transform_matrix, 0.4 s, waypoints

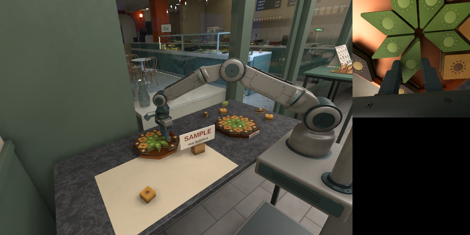R 603 389 904, 0 0 -100, 100 -6 0, 30. Base. Camera -89 812 1415, 72 -53 -44, -61 -79 -6
matrix: 0.062 0.998 -0.001 0.603 0.998 -0.062 -0.003 0.389 -0.004 -0.001 -1.000 0.904; gripper: 0.030
base: 0.000 0.000 0.000

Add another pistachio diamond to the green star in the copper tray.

matrix: 0.061 0.998 0.001 0.602 0.998 -0.061 -0.002 0.391 -0.002 0.001 -1.000 0.898; gripper: 0.026
